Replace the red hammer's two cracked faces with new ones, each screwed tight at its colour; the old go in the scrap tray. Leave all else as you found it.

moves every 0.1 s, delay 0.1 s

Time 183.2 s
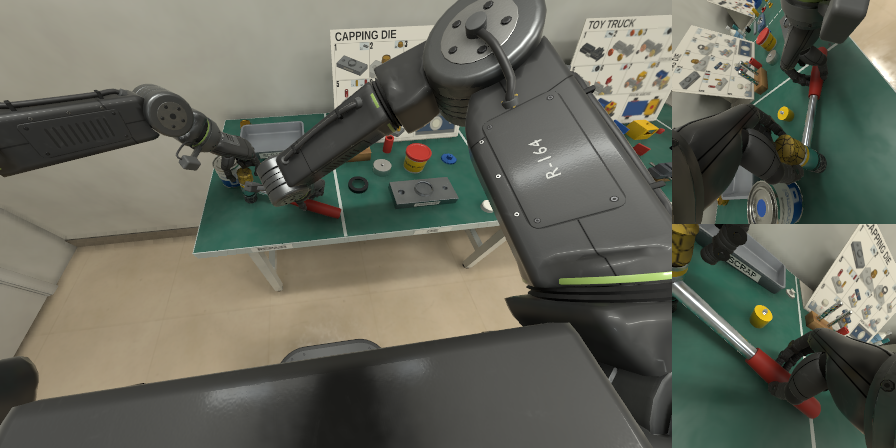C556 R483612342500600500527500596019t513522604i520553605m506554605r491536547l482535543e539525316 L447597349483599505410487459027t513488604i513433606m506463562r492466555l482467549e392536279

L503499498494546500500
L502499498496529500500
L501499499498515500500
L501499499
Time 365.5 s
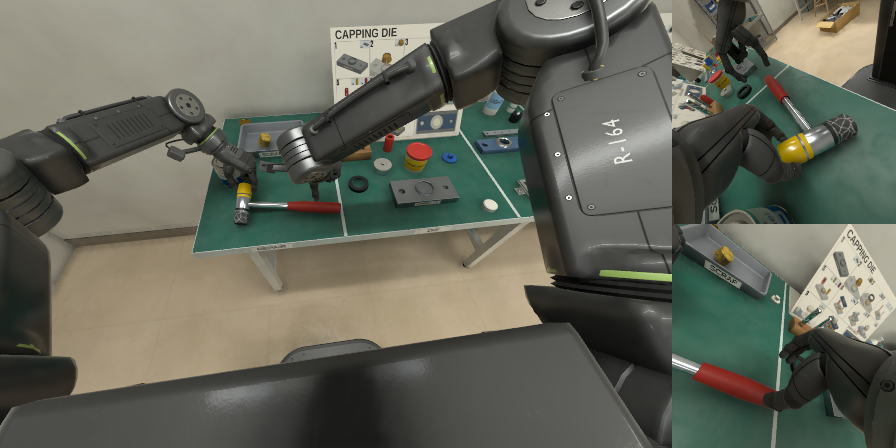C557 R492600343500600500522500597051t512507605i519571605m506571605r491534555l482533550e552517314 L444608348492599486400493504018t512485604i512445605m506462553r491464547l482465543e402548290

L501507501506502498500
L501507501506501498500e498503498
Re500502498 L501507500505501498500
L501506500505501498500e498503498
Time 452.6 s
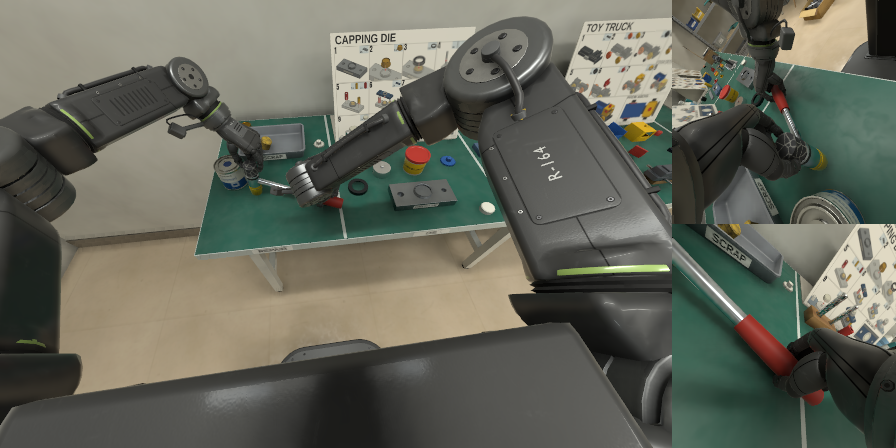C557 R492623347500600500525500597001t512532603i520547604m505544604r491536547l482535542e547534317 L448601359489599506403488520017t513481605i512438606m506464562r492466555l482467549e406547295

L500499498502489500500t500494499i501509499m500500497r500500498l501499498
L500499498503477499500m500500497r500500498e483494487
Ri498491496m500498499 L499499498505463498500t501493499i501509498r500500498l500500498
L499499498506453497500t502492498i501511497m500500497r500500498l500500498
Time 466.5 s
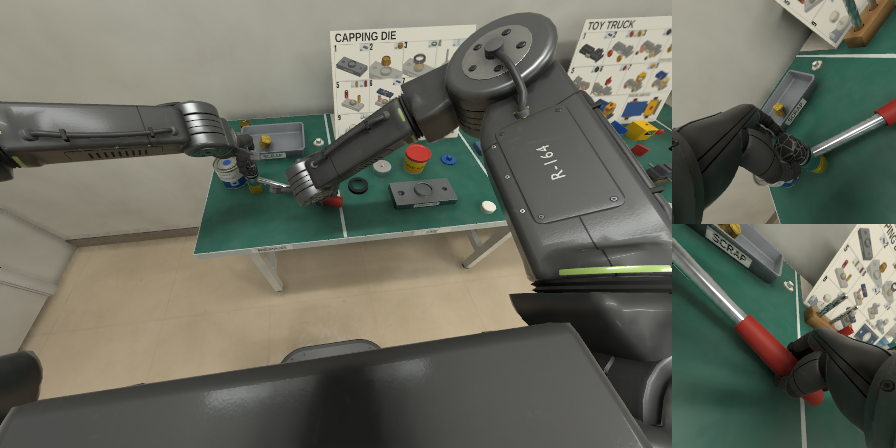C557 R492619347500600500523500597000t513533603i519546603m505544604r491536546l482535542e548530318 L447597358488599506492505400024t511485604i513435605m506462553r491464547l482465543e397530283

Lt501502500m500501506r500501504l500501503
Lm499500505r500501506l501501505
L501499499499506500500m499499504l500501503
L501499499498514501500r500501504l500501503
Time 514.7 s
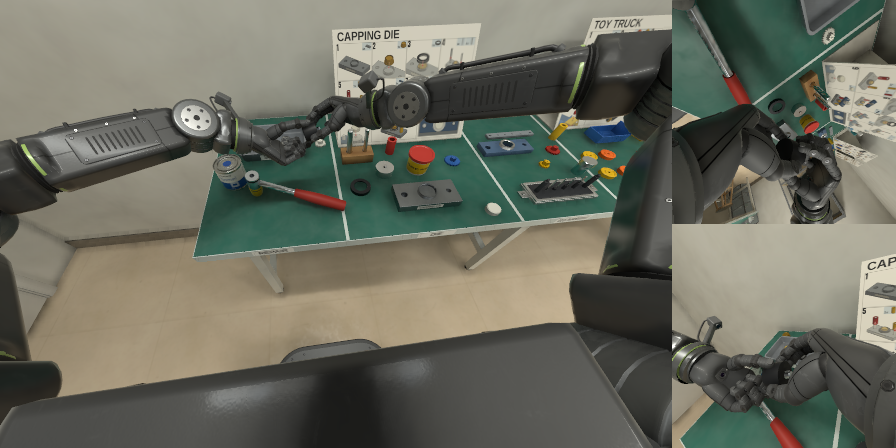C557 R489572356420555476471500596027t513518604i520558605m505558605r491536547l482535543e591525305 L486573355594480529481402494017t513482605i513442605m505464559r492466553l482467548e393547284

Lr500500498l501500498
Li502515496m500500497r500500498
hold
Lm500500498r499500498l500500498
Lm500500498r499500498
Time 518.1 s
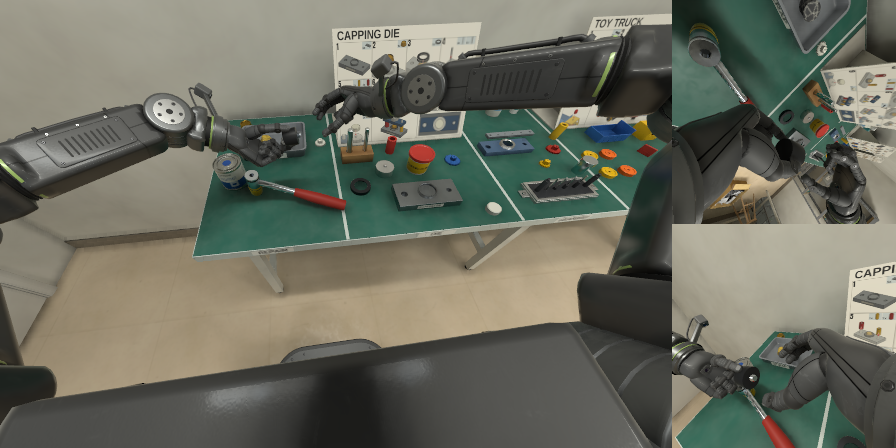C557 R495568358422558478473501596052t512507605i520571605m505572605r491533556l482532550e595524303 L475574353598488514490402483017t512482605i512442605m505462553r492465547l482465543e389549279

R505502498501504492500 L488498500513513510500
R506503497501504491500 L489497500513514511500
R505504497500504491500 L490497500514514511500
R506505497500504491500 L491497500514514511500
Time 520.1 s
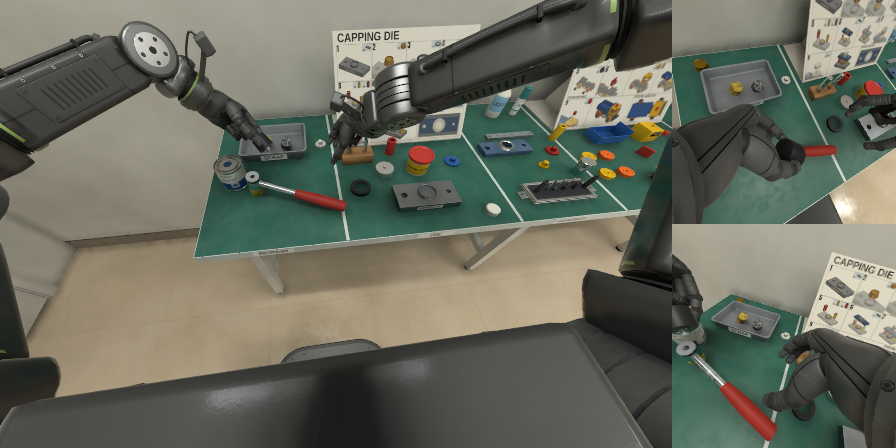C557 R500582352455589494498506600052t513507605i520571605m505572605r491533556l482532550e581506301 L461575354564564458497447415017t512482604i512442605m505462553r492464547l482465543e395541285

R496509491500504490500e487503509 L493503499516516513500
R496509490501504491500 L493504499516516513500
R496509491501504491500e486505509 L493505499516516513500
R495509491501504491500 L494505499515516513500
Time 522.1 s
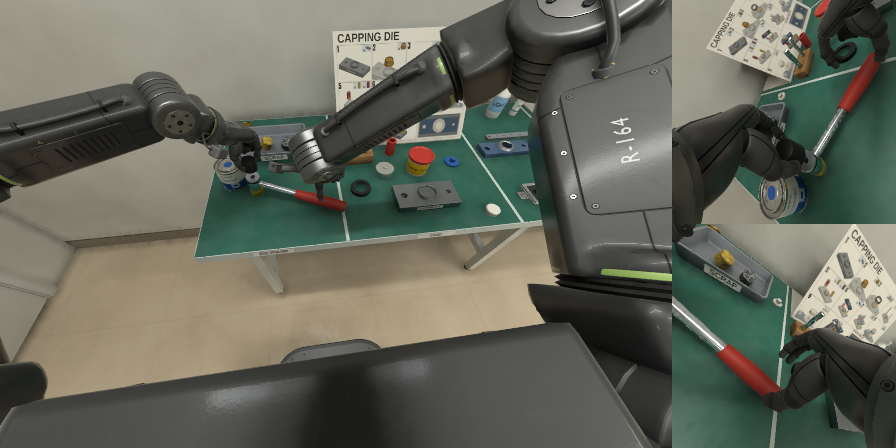C557 R494603345498600500521500598052t513507605i520571605m505572605r491533556l482532550e554518314 L451591353489599507441499419017t512482604i512442605m505462553r492464547l482465543e389542279

hold
hold
hold
hold
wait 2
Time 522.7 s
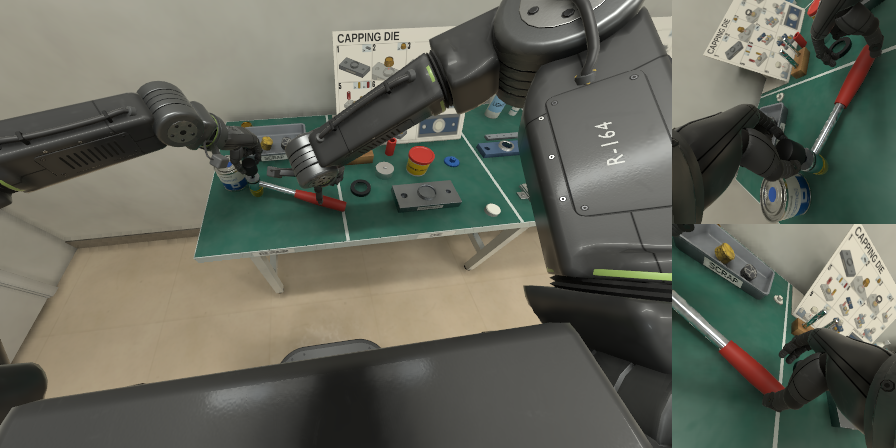C557 R494605345500600500521500598052t513507605i520571605m505572605r491533556l482532550e552519314 L451593353487599510438500421017t512482604i512442605m505462553r492464547l482465543e389543278

R502499500
hold
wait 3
R500503499t500502500i500499500m500498500
R501507499t500507500i499496500m500496500r500501498l500501498
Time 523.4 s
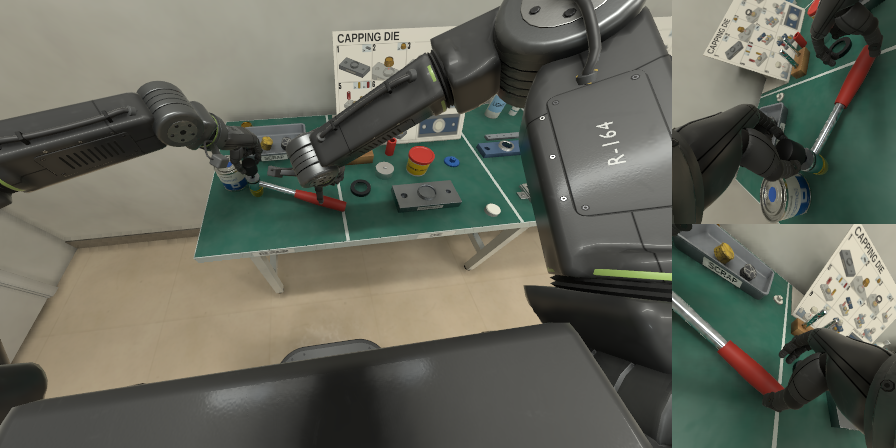C557 R494605345500600500521500598052t513507605i520571605m505571605r491533556l482532550e553519314 L451593353487599510438500421017t512482604i512442605m505462553r492464547l482465543e389543278

R501512499t500502500i500499500m500499500r500500499l500500499
R501515499t500507500i500496500m500496500r500500499
R501516499t500498500i501500500m500501500r500500501
R502516499t500499500i500499500m500500499
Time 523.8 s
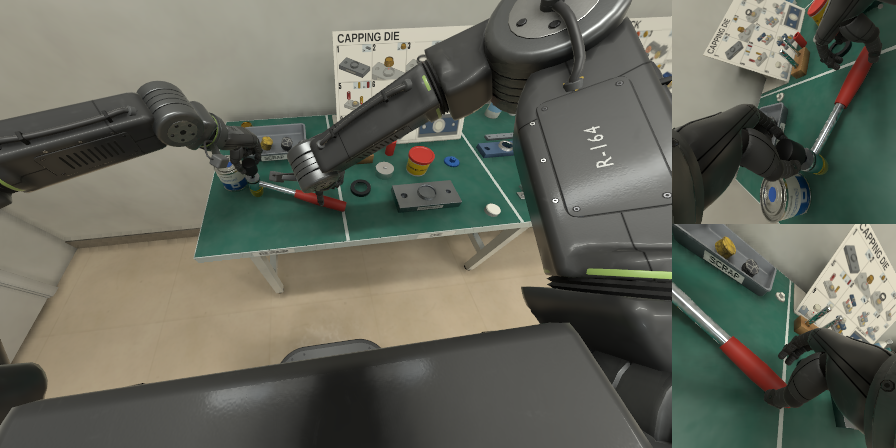C557 R494609345500600500521500598043t513512605i520568605m505568605r491534555l482533549e552522315 L451593353487599510438500421017t512482604i512442605m505462553r492464547l482465543e389543278

R502515499i500501500m500501500
R502513499
R501509499
hold
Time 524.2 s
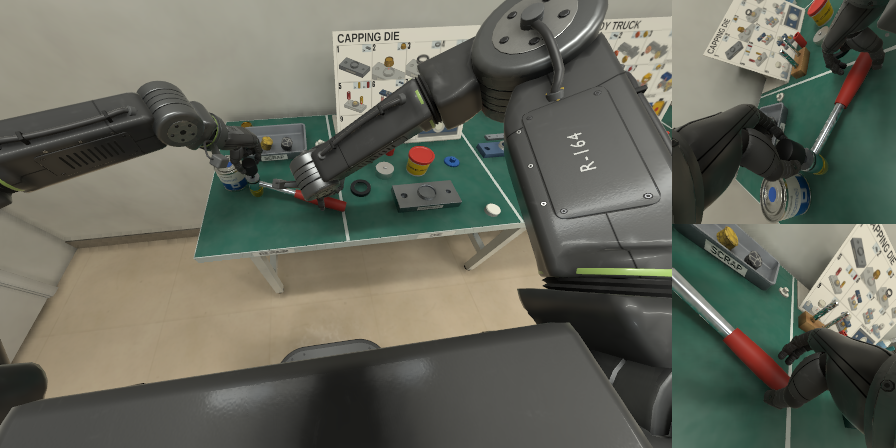C557 R495614345500600500521500598046t512510605i520569605m505569605r491534556l482533550e551525316 L451593353487599510438500421017t512482604i512442605m505462553r492464547l482465543e389543278

hold
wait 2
Rt500505500i500495500m500495500
hold
Ri500495500m500495500
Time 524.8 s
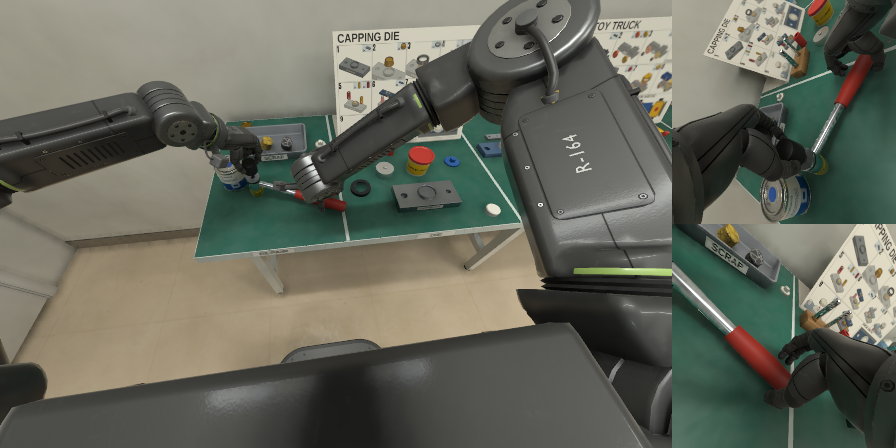C557 R495614345500600500521500598044t513511605i520568605m505568605r491534556l482533550e551526317 L451593353487599510438500421017t512482604i512442605m505462553r492464547l482465543e389543278

Rt500505500i500495500m500495500
Ri500495500m500495500
Rt500505500i500495500m500495500
Rt500505500i500494500m500495500
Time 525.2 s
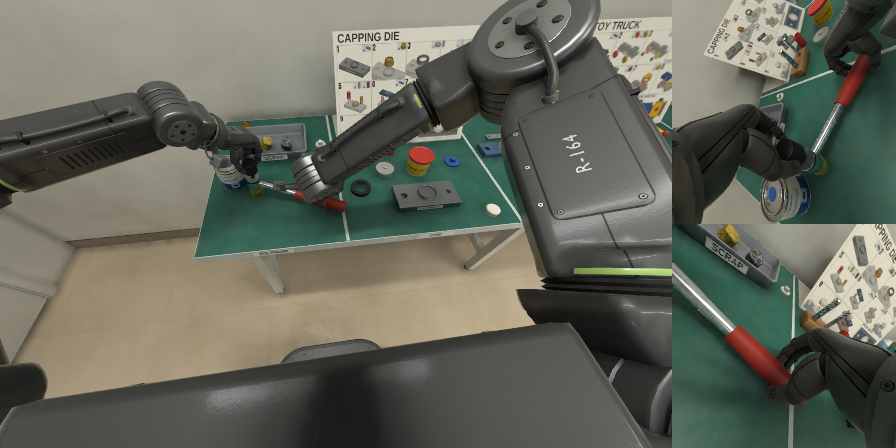C557 R495614345500600500521500598031t513517605i520561605m505561605r491534556l482533550e551526317 L451593353487599510438500421017t512482604i512442605m505462553r492464547l482465543e389543278

Rt500505500i500494500m500495500
Rt500501500i500498500m500499500
Rt501509498i499497499m500497499r500500499
Rt501518495i499493498m500493497r500500497l501501498
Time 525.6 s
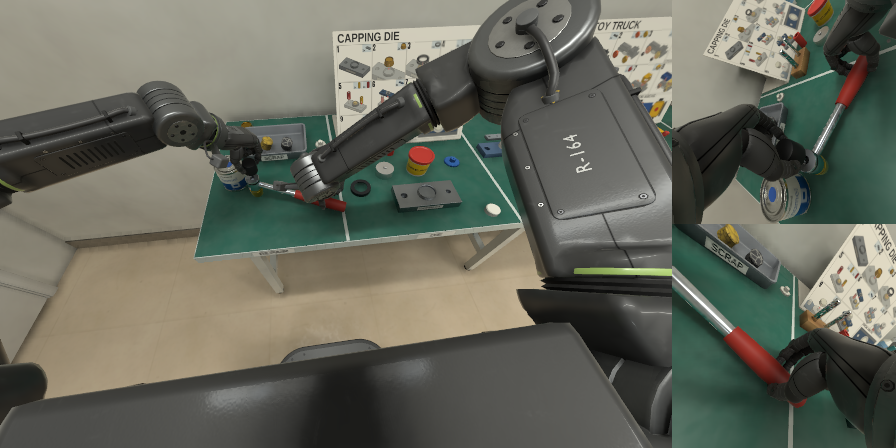C557 R495614345500600500521500598025t513519605i520556606m505557606r491534556l482533550e551526317 L451593353487599510438500421017t512482604i512442605m505462553r492464547l482465543e389543278

Rt502523493i498490497m500490496
Rt502521493
R501500500t502522493i498488497m499489496r500500498l500500498 Lt503485496
Ri499489497r500500498
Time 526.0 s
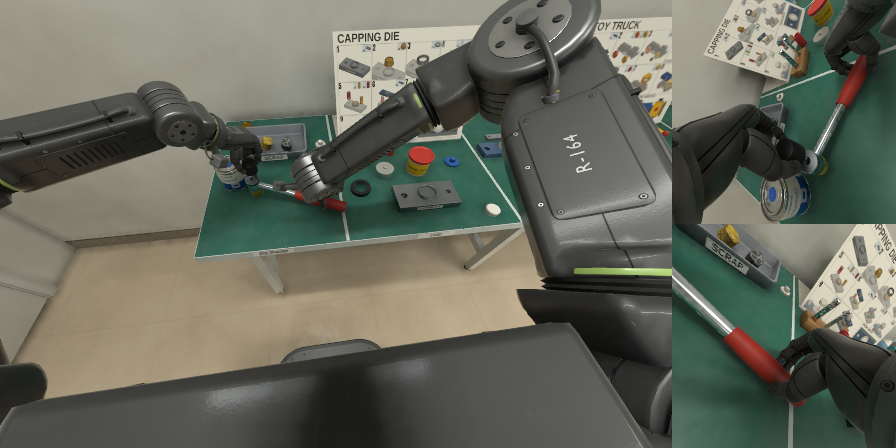C557 R495614345500600500521500598021t512522604i520556605m506556605r491534553l482533548e551526317 L451592353487599510438500421017t512482604i512442605m505462553r492464547l482465543e389543278

Rr500500498l500500498
hold
Rr500500498l500501498
hold
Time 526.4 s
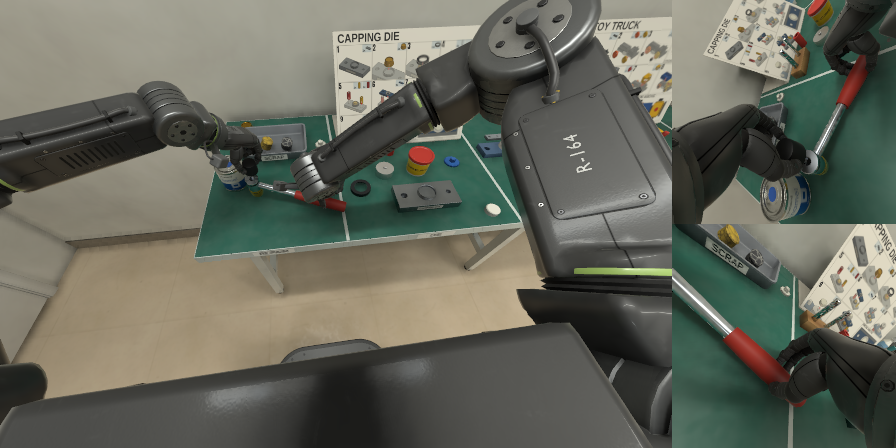C557 R495614345500600500521500598021t512522604i520555605m505555605r492534550l482534545e551526317 L451593353487599510438500421017t514482604i512442605m505462553r492464547l482465543e389543278

Lt500485497
Rt503522493m500491497r500501498l500501498
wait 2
R501501500499500500500
R501501501498500501500e505507502 L501499500
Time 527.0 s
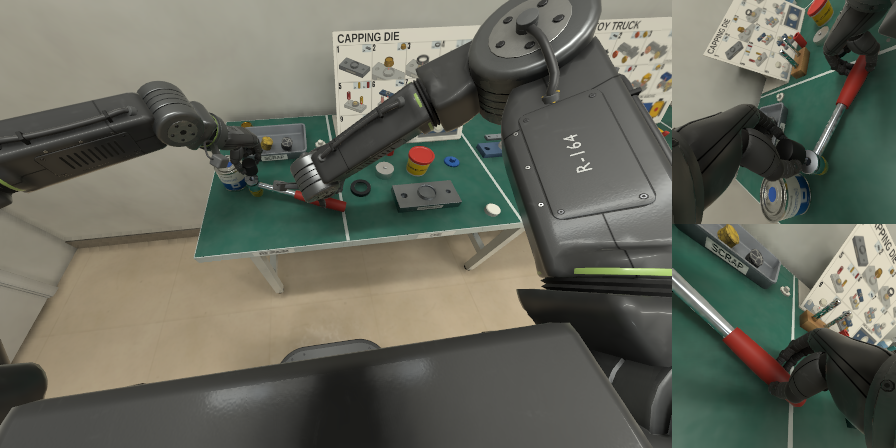C557 R495614345500600500521500598021t512522605i520555605m505555605r492535548l482535543e551526317 L451593353487599510438500421017t513482605i512442605m505462553r492464547l482465543e389543279

R501501502496500501500r500501499e509511503 L501499501
R501501502495500502500
R501501502493500502500 L501499501500500501500
R502501502493500502500 L501500501
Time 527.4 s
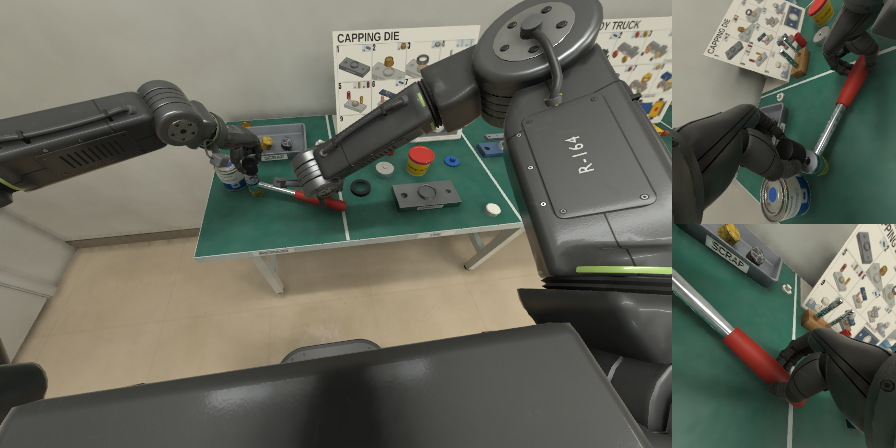C557 R495614345499600496521504598021t512522605i520555605m505555605r492535547l482535542e553528317 L451592354487599510438500421017t513482605i512442605m505462553r492464547l482465543e389543279

R502501503492500502500 L502500501
R502501502493500502500 L502500501
R501501502494500502500 L502499501499499500500t500484496
R501501501495500502500 L501499501
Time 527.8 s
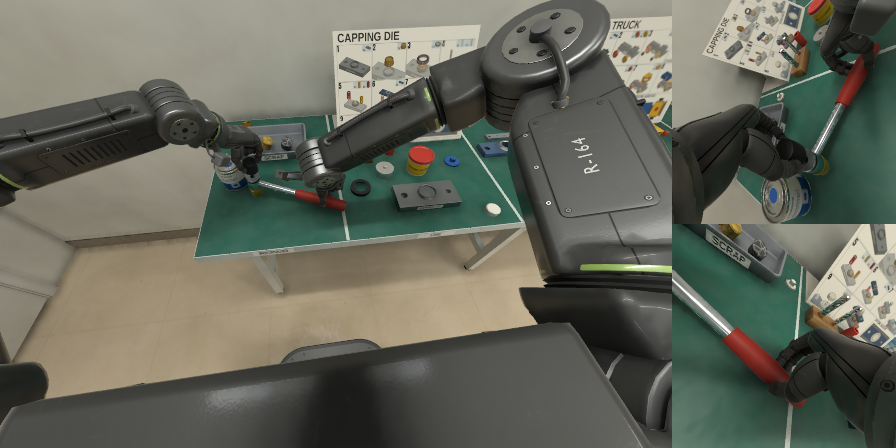C557 R495614346497599488521512597021t512522605i520555605m505555605r492536547l482535542e556529318 L451592354486599510438499421017t513482605i512442605m505462553r492464547l482465543e389543279

R501501501
hold
R501501500499500500500
hold
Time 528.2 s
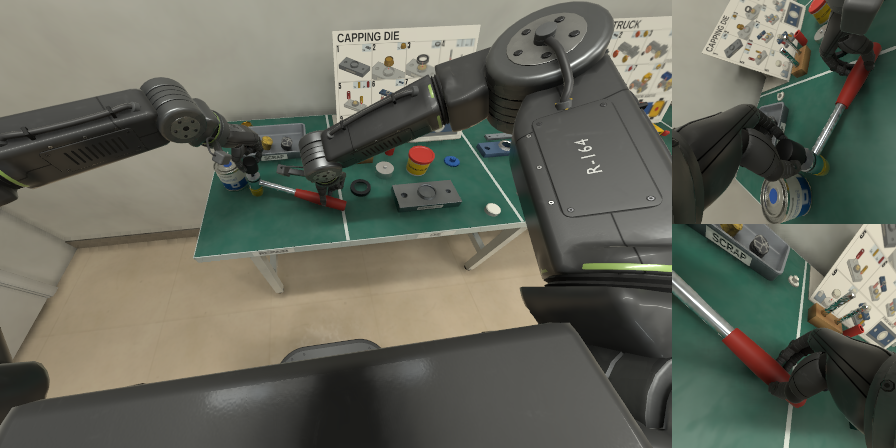C557 R495614346495599484521517596020t512522605i520555605m505555605r492536547l482535542e557529318 L451592355486599509439498421017t512482604i512442605m505462553r492464547l482465543e390543280

hold
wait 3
L502500499
hold
hold
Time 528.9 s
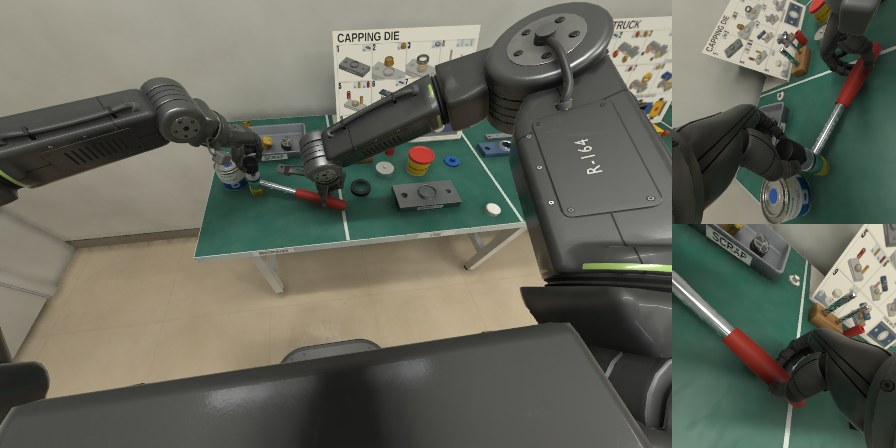C557 R495614346496598483521517596020t512522605i520555605m505555605r492536547l482535542e557529318 L451592355486599509439498421017t512482604i512442605m505462553r492464547l482465543e390543280

hold
L501499500
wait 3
L501500499501497500500
L500501499502492500500
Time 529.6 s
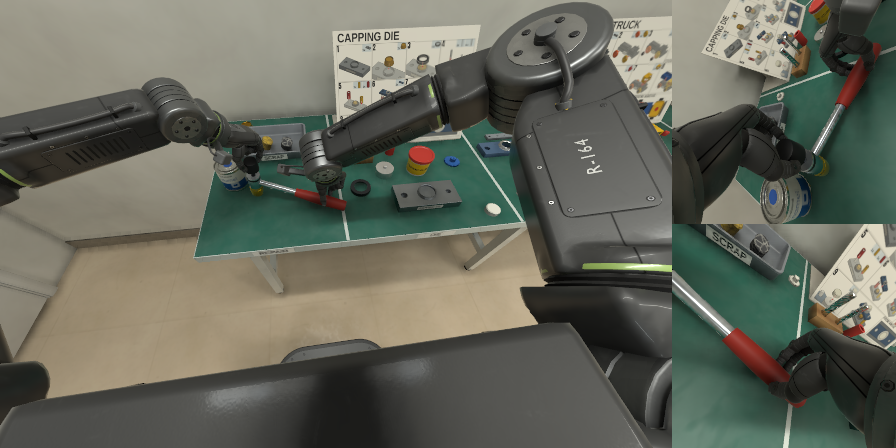C557 R495614346496598483521517596020t512522605i520555605m505555605r492536547l482535542e557529318 L452592355486599509439498421017t512482604i512442605m505462553r492464547l482465543e390543280

L500503499503487499500
L500503499503484498500
L500504500504481498500e502500502
L500504500504481498500
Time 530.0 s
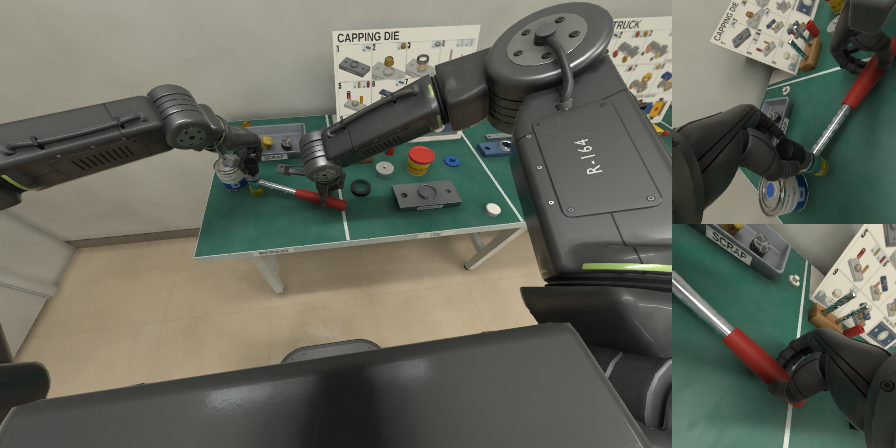C557 R495614346496598483521517596020t512522605i520555605m505555605r492536547l482535542e557529318 L451593355486599510450501413017t512482604i512442605m505462553r492464547l482465543e390543280

L500504500504482498500
L500503499503485499500
L500502499502490499500
hold
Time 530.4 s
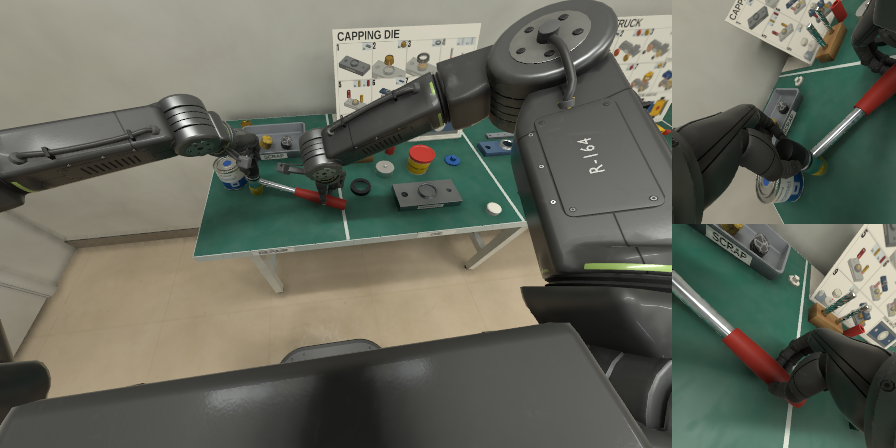C557 R495613346496598483521517596020t512522605i520555605m505555605r492536547l482535542e557529318 L451594355486598511468506406017t512482604i512442605m505462553r492464547l482465543e390543281

Rt504522492m500492497r500501500
hold
hold
hold
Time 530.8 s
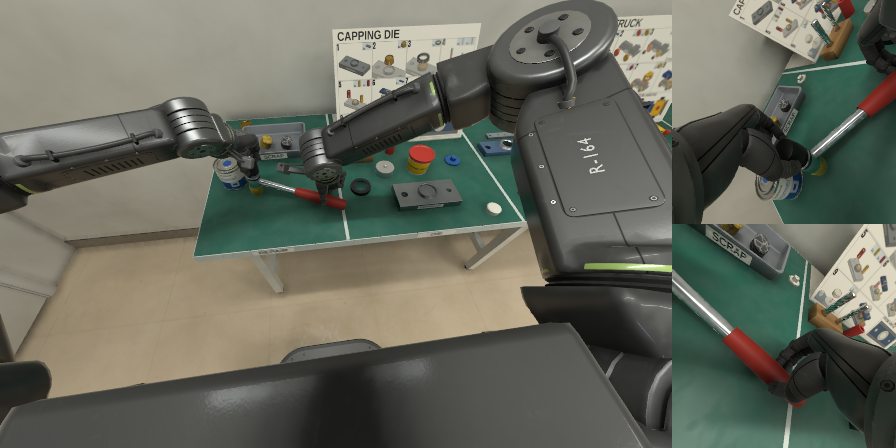C557 R495613346496598483521517596020t513522604i520555605m505555605r492536547l482535542e557529318 L451594355486598511470506405017t512482604i512442605m505462553r492464547l482465543e391543281

L500500500
L500501500
hold
L500502500
hold
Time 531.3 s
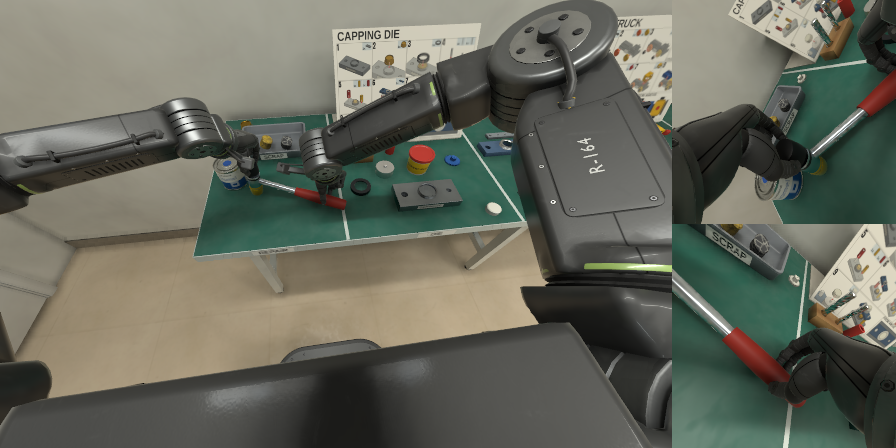C557 R495613346496598483521517596020t513522604i520555605m505555605r492536547l482535542e557529318 L451594355486598511470506405017t512482604i512442605m505462553r492464547l482465543e391543281

L501502500
hold
L501501499
L500501499
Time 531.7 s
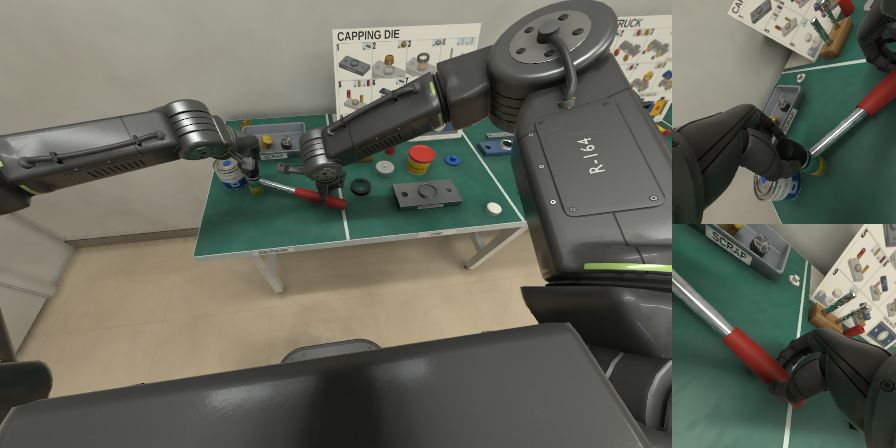C557 R495613346496598483521517596020t513522604i520555605m505555605r492536547l482535542e557529318 L451595355486598511470506405017t512482604i512442605m505462553r492464547l482465543e391544281

L500501499
hold
hold
L501502499
hold
R501500500 L501500499
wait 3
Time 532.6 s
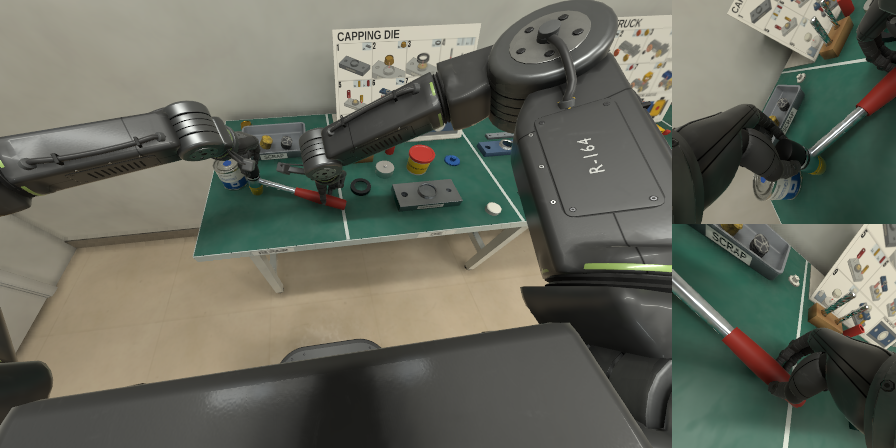C557 R495613347496598483521517596020t513522604i520555605m505555605r492536547l482535542e557529318 L451595355486598511470506405017t512482604i512442605m505462553r492464547l482465543e391544281

R500500499
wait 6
L500501500499505501500
L500501500498512502500
L501501499497519502500
L501500499497523502500
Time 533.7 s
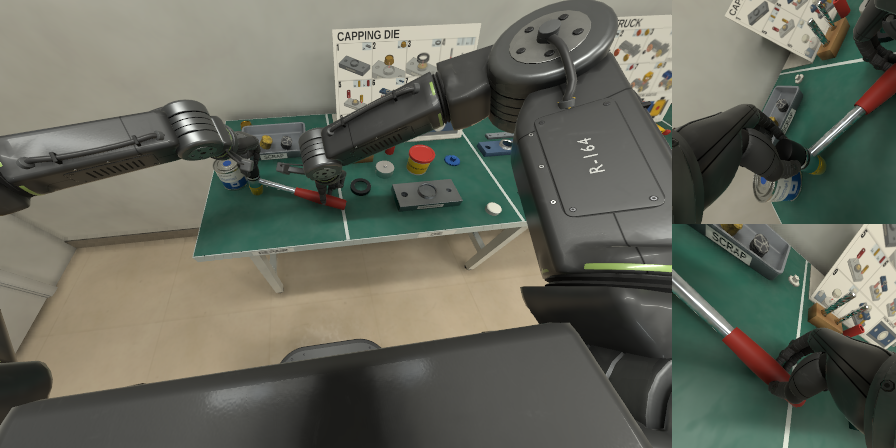C557 R495613346496598483521517596020t513523604i520555605m505555605r492536547l482535542e557529318 L451596355486598511466505406017t512482604i512442605m505462553r492464547l482465543e390544281

L501500499497525502500
Rt503520493i498489496 L501501500497525503500
L500501500497525503500
L501500500496525503500
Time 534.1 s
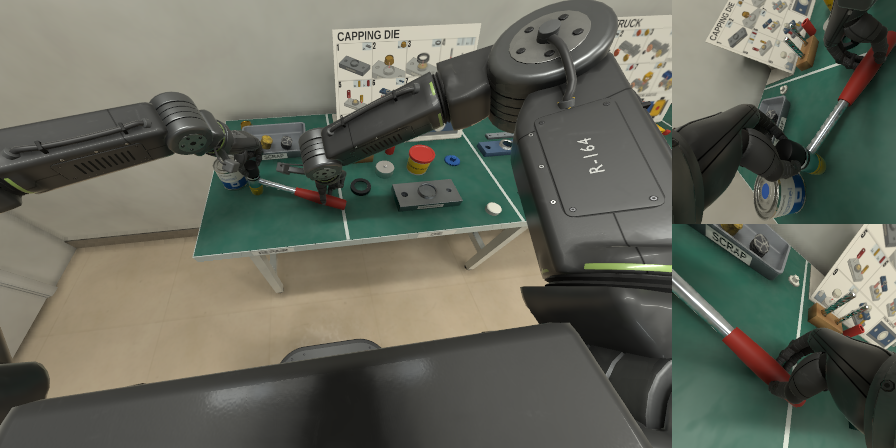C557 R495613346496598483521517596020t513523604i520555605m505555605r492536547l482535542e557529318 L451596355486598511444501417017t512482604i512442605m505462553r492464547l482465543e390543280

L500500499496525502500
L501500500496526502500
L501501500497526502500
L501501499497526502500
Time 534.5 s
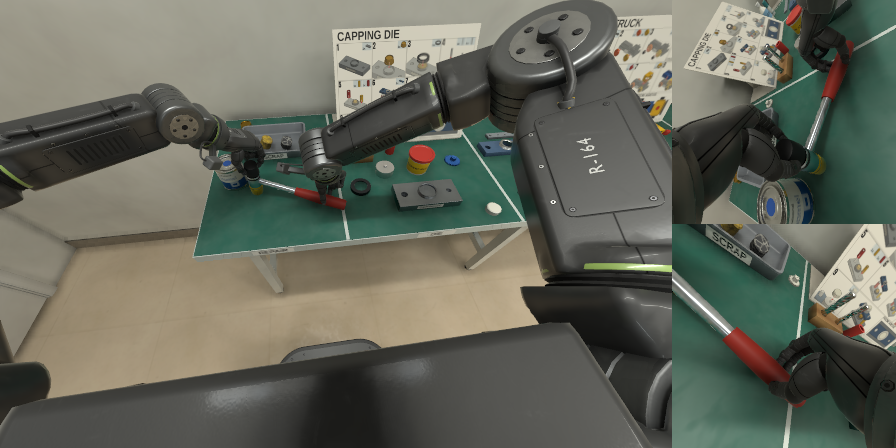C557 R495613346496598483521517596020t513523604i519555605m505555605r492536547l482535542e557529318 L451596355486598510424496436017t513482604i512442605m505462553r492464547l482465543e390544280

L501501499497525503500
L501500499496525503500
L501500500496526503500
L501501499496526502500
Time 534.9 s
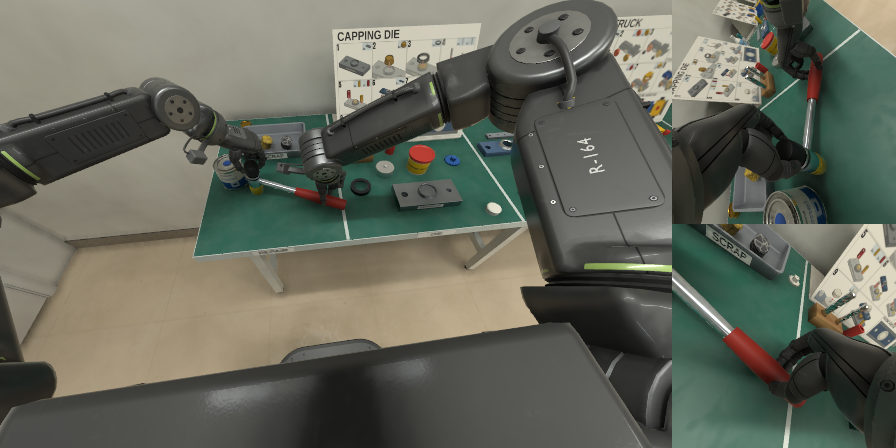C557 R495613346496598483521517596020t513523604i519555605m505555605r492536547l482535542e557529318 L451596355486598511409491459017t513482604i512442605m505462553r492464547l482465543e392546282

L501501499496526502500
L501501499496526502500
L501500499497526503500
L501500500497526503500
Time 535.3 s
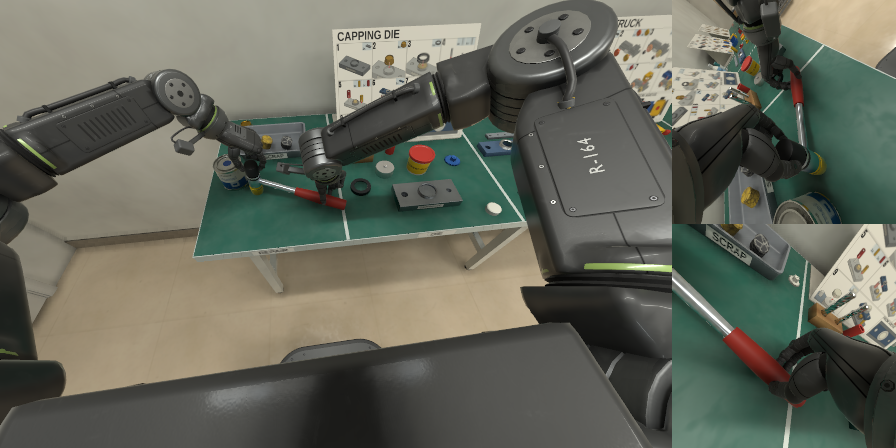C557 R495613346496598483521517596020t513523604i519555605m505555605r492536547l482535542e557529318 L451596354486598511402488486017t513482604i512443605m505462553r492464547l482465543e395548286

L501501499497525503500
L501501499496525503500
L501501499497521502500
hold
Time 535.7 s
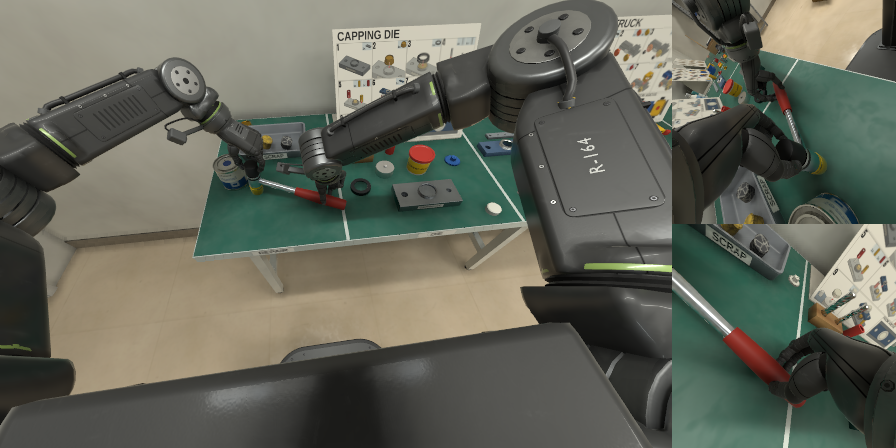C557 R495613346496598483521517596020t513523604i519555605m505555605r492536547l482535542e557529317 L451596354486598511402484513017t513482605i512443605m505462553r492464547l482465543e400549290

hold
L501500499t499483496
hold
hold
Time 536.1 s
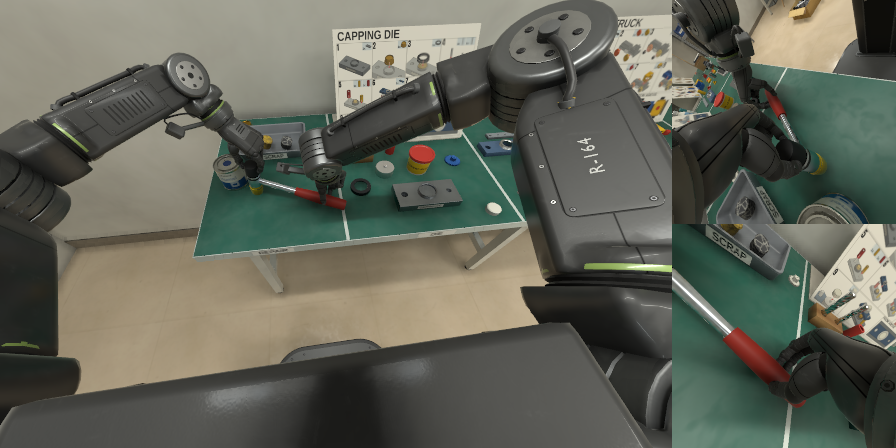C557 R495613346496598483521517596020t513523604i519555605m505555605r492536547l482535542e557529317 L450596354486598511404484524017t513483605i512443605m505462553r492464547l482465543e402549292

Lt499488498i502510498
Lt500497500i501503500
Lt500501500i500499500
Lt500501500
